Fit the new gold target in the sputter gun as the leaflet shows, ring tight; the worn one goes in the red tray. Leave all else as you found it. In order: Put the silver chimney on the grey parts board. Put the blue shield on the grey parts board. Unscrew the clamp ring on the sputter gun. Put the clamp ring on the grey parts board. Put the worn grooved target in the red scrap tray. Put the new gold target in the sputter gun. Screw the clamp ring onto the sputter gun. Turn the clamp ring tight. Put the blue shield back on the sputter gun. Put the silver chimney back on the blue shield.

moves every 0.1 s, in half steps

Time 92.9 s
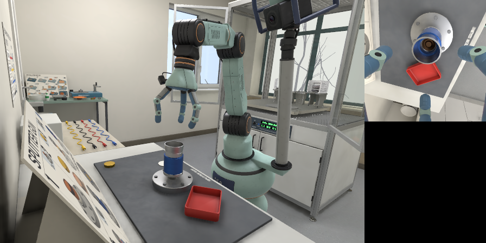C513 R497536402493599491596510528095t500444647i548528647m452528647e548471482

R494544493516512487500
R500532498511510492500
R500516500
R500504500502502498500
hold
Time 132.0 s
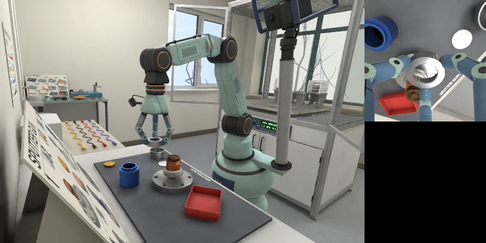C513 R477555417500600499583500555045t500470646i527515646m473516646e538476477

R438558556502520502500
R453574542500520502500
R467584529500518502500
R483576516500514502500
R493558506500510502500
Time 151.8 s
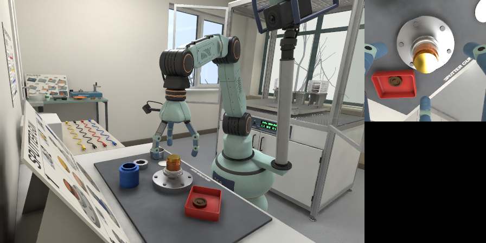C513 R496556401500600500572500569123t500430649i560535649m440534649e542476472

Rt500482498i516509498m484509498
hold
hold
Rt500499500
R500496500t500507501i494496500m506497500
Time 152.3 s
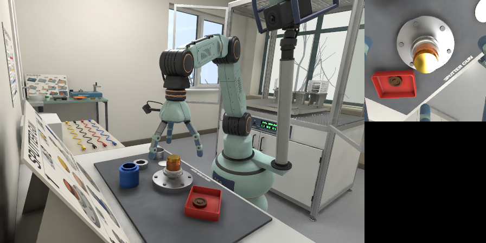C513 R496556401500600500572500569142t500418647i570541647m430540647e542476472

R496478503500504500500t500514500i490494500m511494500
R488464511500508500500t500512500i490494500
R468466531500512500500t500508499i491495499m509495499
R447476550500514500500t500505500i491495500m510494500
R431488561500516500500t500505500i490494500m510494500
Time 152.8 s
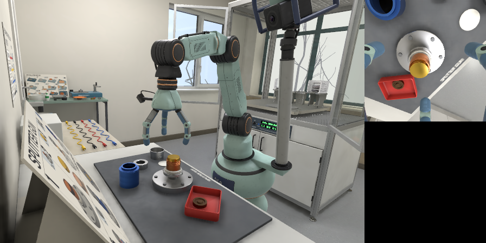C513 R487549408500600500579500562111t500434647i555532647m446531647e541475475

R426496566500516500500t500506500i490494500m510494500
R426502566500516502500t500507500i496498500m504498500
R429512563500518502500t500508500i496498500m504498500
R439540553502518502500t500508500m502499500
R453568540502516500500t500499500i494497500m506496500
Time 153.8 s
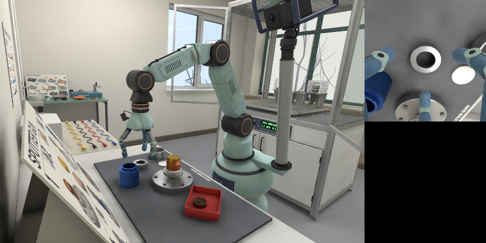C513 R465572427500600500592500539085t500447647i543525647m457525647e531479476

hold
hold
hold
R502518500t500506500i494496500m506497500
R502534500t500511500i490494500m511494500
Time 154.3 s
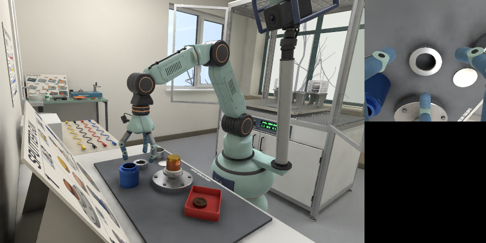C513 R466574427500600500592500539084t500450647i543525647m456525647e531480476

R500538500t500511500i490494500
R500530500t500512500i490494500m510494500
R500520502t500513500i489494500m510494500
R500510500t500513500i489494500m511494500
Rt500506500i490494500m510494500
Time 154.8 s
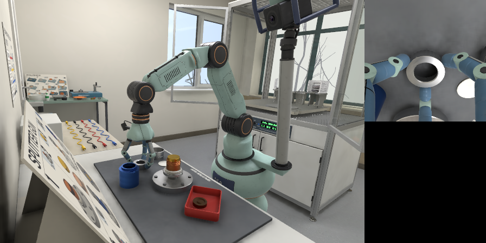C513 R465580427500600500592500539048t500469647i528517647m472516647e529481475

Ri499499500m505497500
Rt500507497i493496497m506497497
Rt500516494i483490492m516491493
Rt500523490i473485486m524486487
Rt500523490i472484485m527484486
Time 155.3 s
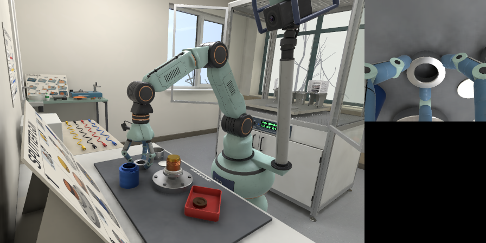C513 R465580427500600500592500539045t500471646i527516646m473515646e529481475

R500496500
R500484500i473483486
R502468500
R505446497500496500500t500522491
R511428492500490500500
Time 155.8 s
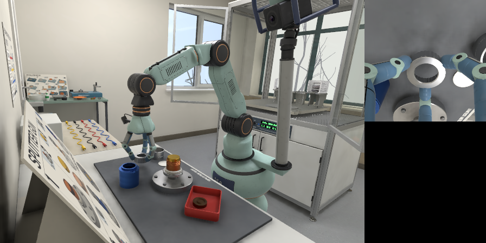C513 R466571426499600500591501541045t500471646i527516646m473515646e531479476

R523422481500486500500
R534424468500482498500
R550438455500482498500
R560456445500482500500
R568476441502482500500
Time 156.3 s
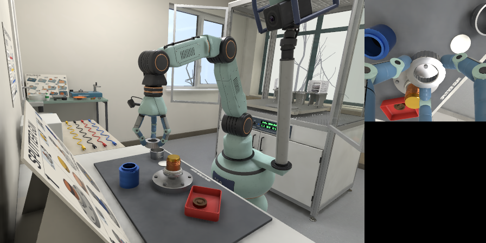C513 R479555416499600500583501555045t500471646i527516646m473515646e538476477

R569488439500482500500
R566496442500482498500
R561498447500482498500
R547500458500484498500
R531500473500488498500
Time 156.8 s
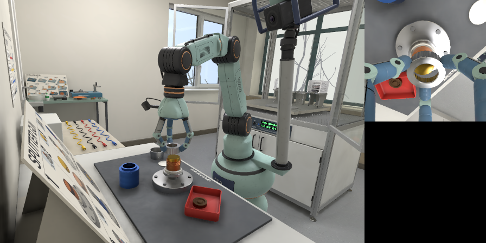C513 R495554402500600501574500568045t500471646i527516646m473515646e542476473

R516500487
R505500495498498500500
R500500500
hold
Rm528485486
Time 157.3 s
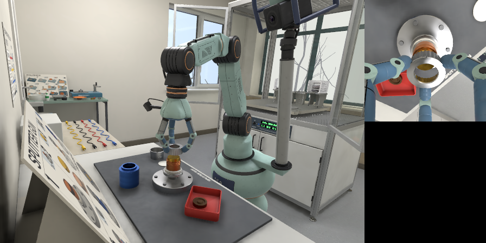C513 R496554401500600500572500569045t500471646i527516646m473515646e542476473

hold
R500502500
R498508498
R498514498
R498516500
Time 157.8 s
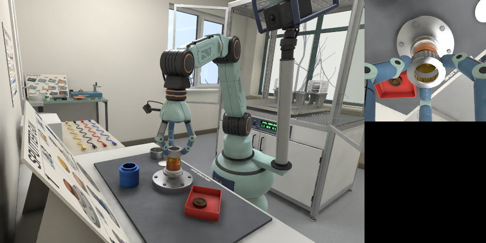C513 R496557401500600500572500569045t500471646i527516646m474516646e542476473

R500516500
R500516500
R500518500i472485486m527485486
R500516500
R500510500
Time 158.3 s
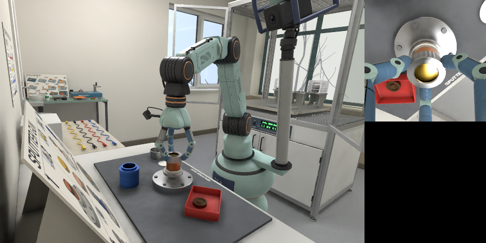C513 R496561401500600500572500569045t500471646i527516646m473516646e541476472

R500504500
hold
hold
R500502500500510500500
R500502500500522500500
R500500500500536500500
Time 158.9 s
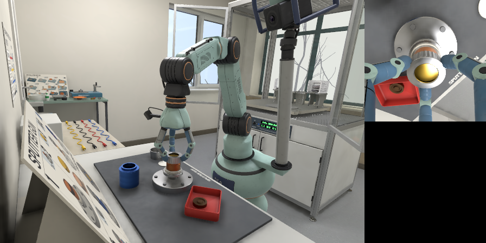C513 R496561401500600500580500561045t500471646i527516646m473516646e541477472

R500502500500552500500
R500502500500576500500
R500502500500594500500
R500502500500602500500
R500502500500604502500
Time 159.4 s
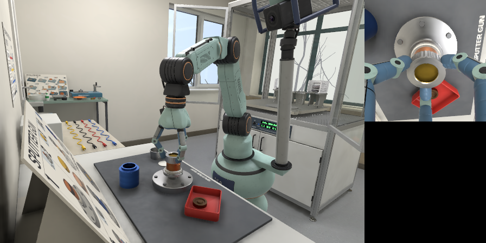C513 R495561401500600499599500485045t500471646i527516646m474516646e541477472

R500502500502604502500
R500502498500604500500
R500502498500604500500
R500500498500604500500
R500500498500606500500
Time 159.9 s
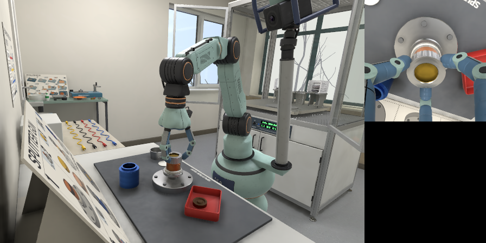C513 R496561401500600500543500410045t500471646i528515646m474516646e541477472

R500502498500604502500
R500502498500604502500
R500500498500604502500
R499500496500604500500
R499502496498604500500
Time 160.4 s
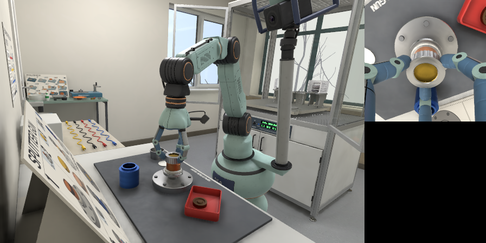C513 R496561401500600500449500414045t500470646i527515646m474515646e541477472

R499502496500604502500
R497500496500604502500
R497502496500604502500
R498502498500602502500
R498500498500604502500
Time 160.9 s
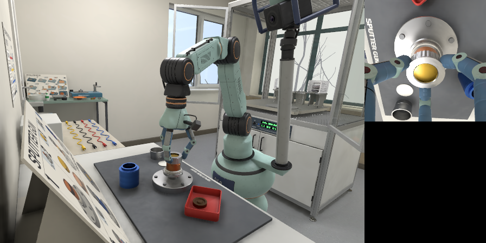C513 R496562401500600500400500494045t500470646i527515646m473515646e541477472

R498500498498604502500
R498502498498604502500i472487486
R496502499500604500500
R496502499500604500500
R498500498500606502500
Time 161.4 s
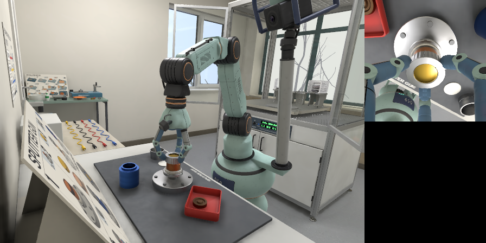C513 R496562401500600500439500579045t500471646i526516646m473515646e541477472

R498500498500604502500
R498502500500602502500
R498500500500588502500
R498500500500566500500
R498500500500538500500i473485487
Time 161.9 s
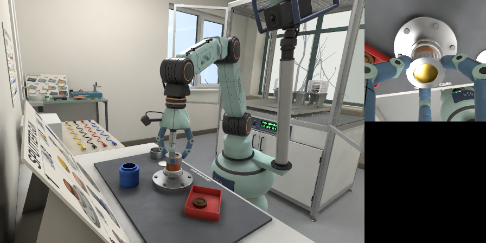C513 R496562401500600499512501599045t500471646i526516646m473515646e541477472

hold
R498500500502502500500
hold
hold
R498500500500496500500t500516494i479488491m522489490
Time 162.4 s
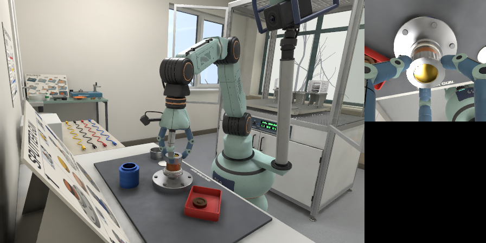C513 R496562401500600500515500599045t500471646i526516646m473515646e541477471

R498500500500494500500t500506499i492496498m508496498
R498500500500484500500t500499500i501500500m499500500
R498500500500468500500t500497500i503501500m498502500
R500500500500446500500t500495500i505502500m497503500
R500500500500424500500t500492500i507503500m496504500
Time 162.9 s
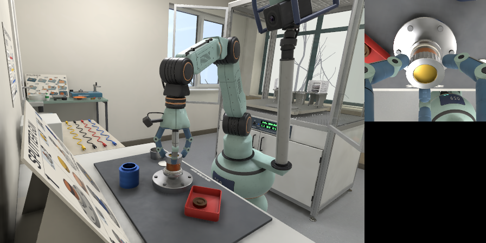C513 R496562401500600500483500599053t500466647i530518646m469517647e541477472

R500500500500408500500i504502500m496503500
R500500500500400500500t500497500m498501500
R500500500500396498500
R500500500500396498500
R500500500500396500500
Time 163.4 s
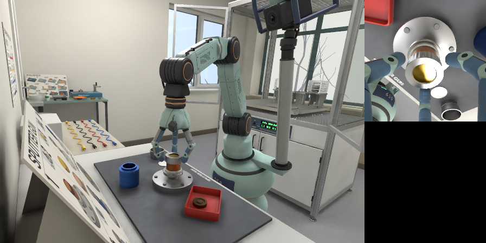C513 R495562401500600500410500544061t500462647i533520646m466519647e541477472

R500500500500394500500
R500500500500396498500
R500500500500396498500
R500500500500396500500
R500500500500396500500
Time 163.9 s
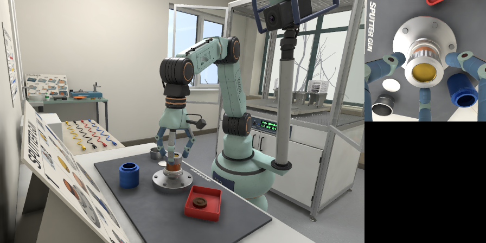C513 R496562401500600500414500450061t500462647i533520646m466519647e541477472

R500500500500394500500
R500500500500396500500
R500500500500394498500
R500500500502396498500
R500500500502396500500
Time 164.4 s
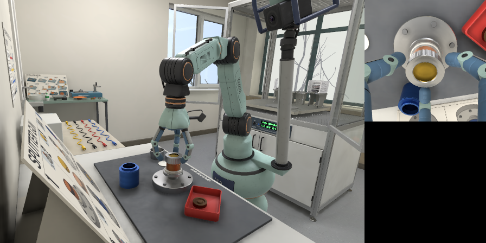C513 R496562401500600500493500400061t500462647i533520646m466519647e541477472

R500500500500396500500
R500500500500394500500
R500500500500394500500
R500500500500396498500
R500500500500398498500
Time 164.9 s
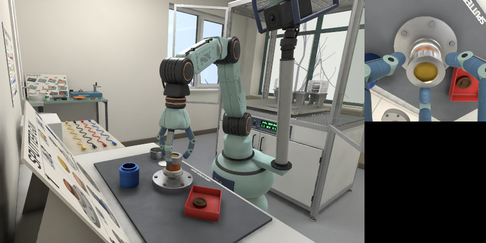C513 R496562401500600500580500439061t500462647i533520646m466519647e541477472

R500500500500414500500
R500500500500434500500
R500500500500462500500
hold
hold
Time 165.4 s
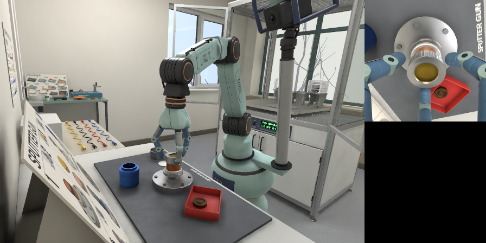C513 R496562401500600500597500476061t500462647i533520646m466519647e541477472

R500500500500502500500t500506500i496497500m505497500
R500500500500504500500t500512500i490494500m511494500
R500500500500508500500t500511500i490494500
R500500500500516500500t500504498i494496498m506497498
R500500500500532500500t500511495i485491493m514492493
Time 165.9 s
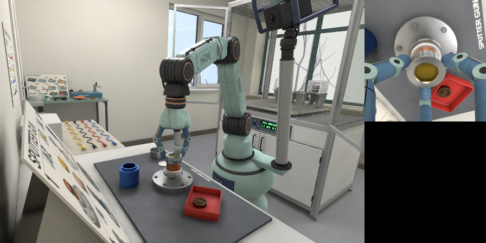C513 R496562401500600500594500467047t500469647i528516647m473516647e541477472

R500502500500550500500t500519491i475485487m523486487
R500500500500576500500t500520492i474485487m524486488
R500498500500598502500
R500498500500608502500
R500498500500610500500
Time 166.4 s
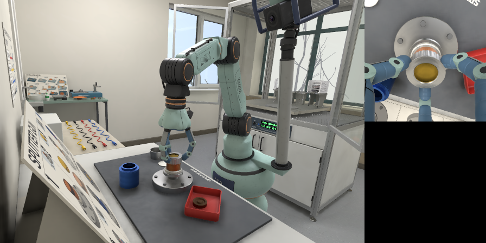C513 R496562401500600500540500408045t500470646i528516646m474514646e541477471

R500498500500608500500
R500498498500610502500
R500498498500610502500
R500498498500608502500
R500498498500610502500
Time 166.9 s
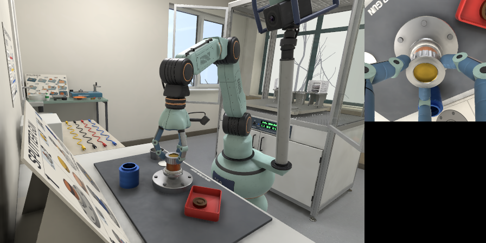C513 R496562401500600501443501418045t500469646i527515646m474514646e541477471

R500498498498610502500
R500498498498610502500
R500498498500610502500
R500498498500608500500
R498498498500608500500
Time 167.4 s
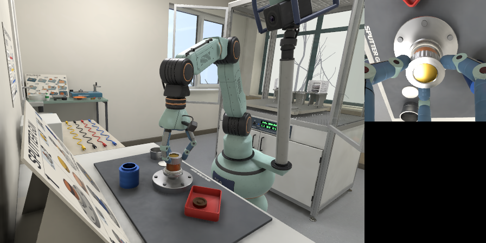C513 R496562401501600500400501506045t500469646i527516646m473514646e541477472

R498498498500610502500
R498498498500610502500
R498498498500608502500
R498498498500610502500i477485488m524488488
R498498498500610502500
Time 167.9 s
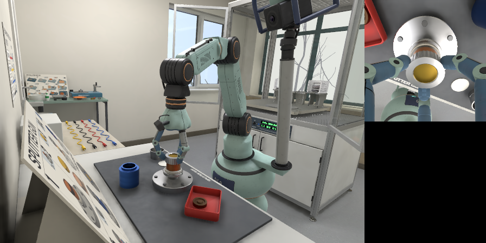C513 R496562401500600500453500588045t500470646i526516646m473514646e541477472

R498498498500606502500
R498498498500592502500
R498498498500570502500
R498498498500540500500
Rt500520492i477483488m525488488
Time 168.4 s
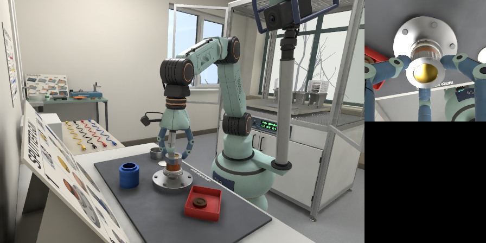C513 R496562401500600500515500599045t500470646i527516646m473514646e541477472

hold
hold
Rt500510496i488491495m513494495
R498498500500494500500t500499500i499500500m500499500
R498498500500482500500t500498500i502501500m498501500
R498498500500468500500t500496500i503502500m497502500
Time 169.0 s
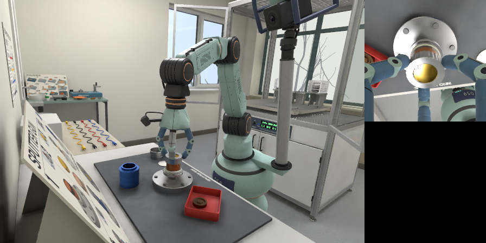C513 R496562401500600500506500600050t500468646i528518646m470515646e541477472

R498500500500446500500t500495500i505502500m496504500
R500500500500424500500t500495500i505502500m496504500
R500500500500410500500i503501500
R500500500500400500500m499501500
R500500500500396500500
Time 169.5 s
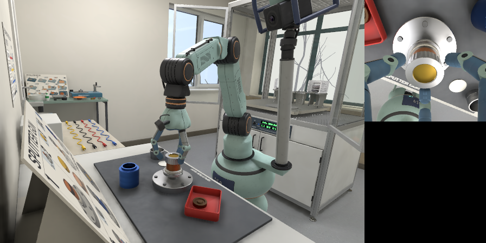C513 R496562401500600500434500575060t500462646i533520646m466519646e541477472

R500500500500394498500
R500500500500394498500
R500502500500396500500
R500500500500396500500
R500500500500396500500
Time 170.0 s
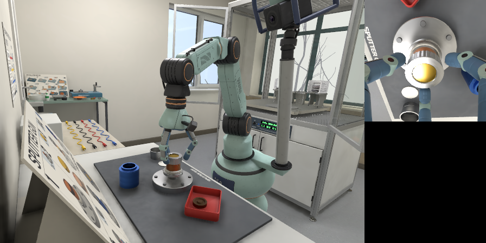C513 R496562401500600500401500487060t500462646i533519646m467519646e541477472

R500500500500396498500
R500500500502394498500
R500500500502394500500
R500500500500396500500
R500500500500394498500t500499501i501500501
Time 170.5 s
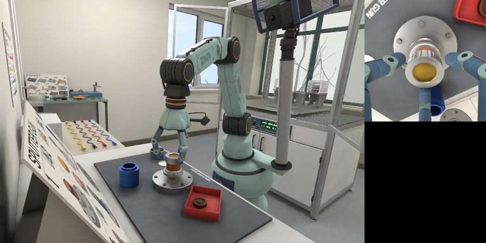C513 R496562401500600500456500410060t500462646i533519646m467519646e541477472

R500500500500394498500
R500500500500396500500
R500500500500396500500
R500500500500394500500
R500500500500396498500
